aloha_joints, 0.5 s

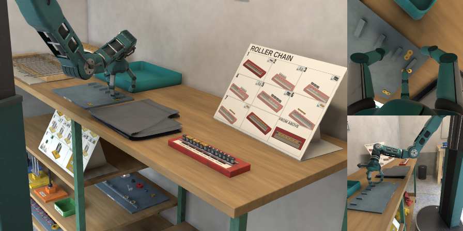R joints 1 30 76 42 -85 105, 604 73 35, 19 5 -98, -25 -96 -10, 79, tips 0 -48 153, 41 24 153, -41 24 152. Torso joints 695. Base. Camera -834 -966 551, 83 45 -33, 49 -87 3
[0.016, 0.528, 1.332, 0.731, -1.483, 1.827, 0.53, 0.000, -0.048, 0.153, 0.041, 0.024, 0.153, -0.041, 0.024, 0.152, 0.695, 0.000, 0.000, 0.000]

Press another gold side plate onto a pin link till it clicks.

[0.024, 0.465, 1.432, 0.733, -1.513, 1.843, 0.55, 0.000, -0.048, 0.153, 0.041, 0.024, 0.153, -0.043, 0.024, 0.152, 0.695, 0.000, 0.000, 0.000]
